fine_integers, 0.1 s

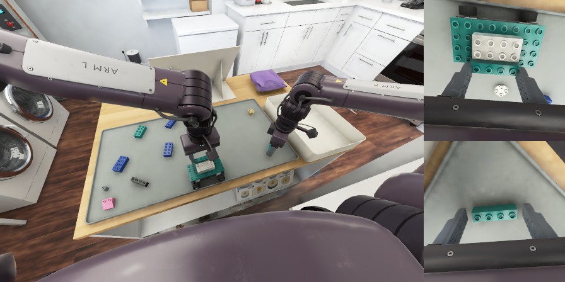R 405 -345 30, 0 0 -100, -76 65 0, 78. L 381 -37 94, 0 0 -100, -13 99 0, 62. Base. Head -12 54. Camera 128 -18 539, 57 -12 -81, -21 -98 0
40522,-34478,3008,13182,-28474,-37,7830,38112,-3711,9399,2019,-31317,17,6230,0,0,0,-2115,9421

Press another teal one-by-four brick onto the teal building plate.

40463,-34483,2785,13151,-28501,-25,7830,37821,-3730,8740,2023,-31323,26,5245,-4,1,3,-2122,9420
